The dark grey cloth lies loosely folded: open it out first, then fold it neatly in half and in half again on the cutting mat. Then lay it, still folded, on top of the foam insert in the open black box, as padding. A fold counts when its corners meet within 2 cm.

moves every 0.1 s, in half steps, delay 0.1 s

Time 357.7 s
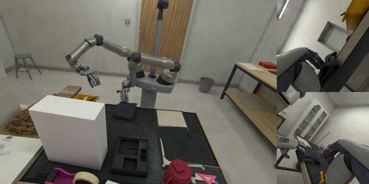C530 R422636498546582467567443452075t517505637i527597638m505597638r484598634 L483668486527556422522575562080t517497637i527401638m506400638r484400634

hold
L496502501
L492504503501502501500
L489504503
L487504501
L487502501
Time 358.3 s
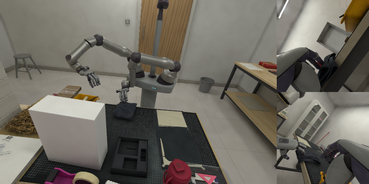C530 R422636498546582467567443452075t517505637i527597638m506597638r484598634 L481669486525557422522575562080t517497637i527401638m506400638r484400634

L487500501
hold
L499502501
hold
hold
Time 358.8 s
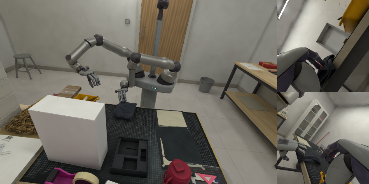C530 R422636498546582467567443452075t517505637i527597638m506597638r484598634 L479669487525557422522575562080t517497637i527401638m505400638r484400634

hold
L494502497
L489504497499498499500
L486504497
L484502499
L486500500
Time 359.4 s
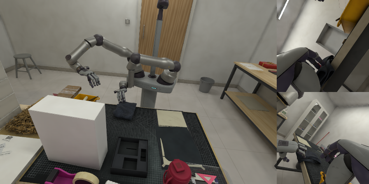C530 R422636498546582467567443452075t517505637i527597638m505597638r484598634 L477669486527556422522576562080t517497637i527401638m506400638r484400634

L487500501
L492500500
hold
hold
Rt500504500i500498500m500497500r500498500 L506468500
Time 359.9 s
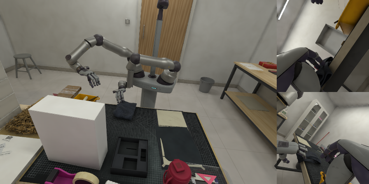C530 R422636498546582467567443452075t517505637i527597638m505597638r484598634 L475669486526556422522575562080t517497637i527401638m506400638r484400634

R501500499500498503500t500506500i500495500m500495500r500496500 L517440500501502501500
R516502487503488508500t500506500m500495500 L542442500
R530504473507476516500t500505500i500495500m500495500r500496500 L569460499501500499500
R538506468508470517500i500499500m500499500r500496500 L583474493503502494500
R540504469507470518500t500508500i500496500m500498500 L586482488506504489500
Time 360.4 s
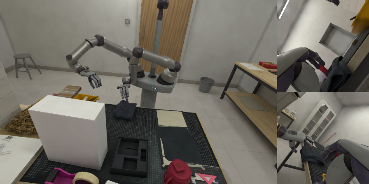C530 R427637495543587475577451459063t517512637i526591638m505591638r484593634 L486658486525557422524575562080t517497637i527401638m505400638r484400634

R544508468508472520500t500502500i500499500m500499500 L581486485507506484500
R550508465508472520500t500506500i500495500m500497500 L574488483506506483500
R554510466508472520500t500497500i500500499m500499500 L561492485506504486500
R558512471507474521500i500501500 L544496490504504490500
R572516471506478525500i500502500m500501500 L525496494
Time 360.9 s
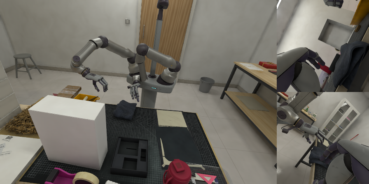C530 R439640487530595492593469479056t517516637i526588638m505589638r485591634 L506654483528559424536567565080t517497637i527401638m505400638r484400634

R585520475504482527500
R593522475503486528500
R593524475501488527500
R585520478501490524500
R572518482503490520500
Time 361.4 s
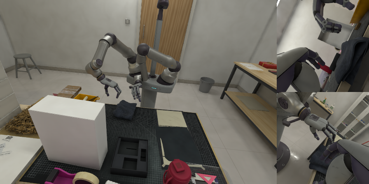C530 R462646480506600499600494494060t517514637i526590638m506590638r485591634 L508654482528558424538566565080t517497637i527401638m505400638r484400634

R558514487501492516500
R544512490500494511500
R525506494500498506500
hold
hold
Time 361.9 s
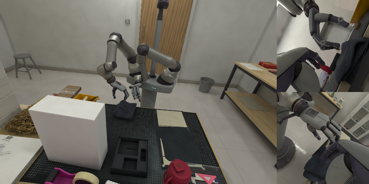C530 R473649477495600500600505499060t517514637i526590638m506590638r485591634 L508654482528558424538566565080t517497637i527401638m506400638r484400634

hold
R506512500
R513526499
R513530499
R507526499
R500520500
